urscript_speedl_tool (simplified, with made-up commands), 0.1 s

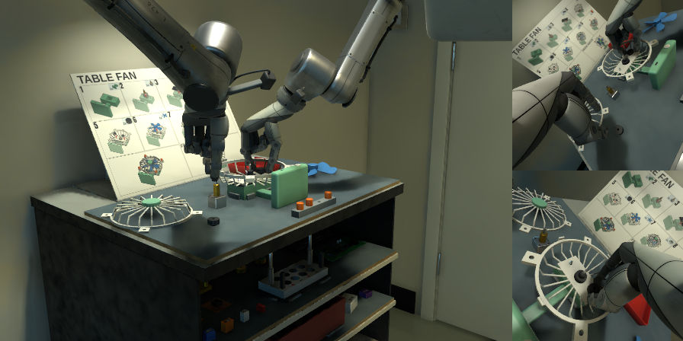R 4 284 1147, 0 100 -1, -94 0 34, 10, tips 15 32 134, 17 67 135, 7 48 68, -11 46 61. L -83 234 927, 0 100 0, 33 0 -94, 17, tips 15 -27 134, 16 -74 136, 7 -47 80, -11 -43 71. Camera 346, 0 25 97, 100 2 0

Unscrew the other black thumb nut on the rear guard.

right: speedl(in_tool([-0.005, 0.002, -0.015, -0.04, -0.01, 2.21]), a=5)
right: rq_move(230)
right: set_thumb([-0.004, -0.021, -0.001])
right: set_index([0.001, 0.015, 0.001])
right: set_middle([0.000, 0.000, 0.000])
right: set_ring([0.000, 0.000, 0.000])
left: speedl(in_tool([0.000, 0.000, 0.000, 0.00, 0.00, 0.00]), a=5)
left: rq_move(212)
left: set_thumb([0.000, 0.000, 0.000])
left: set_index([0.000, 0.000, 0.000])
left: set_middle([0.000, 0.000, 0.000])
left: set_ring([0.000, 0.000, 0.000])
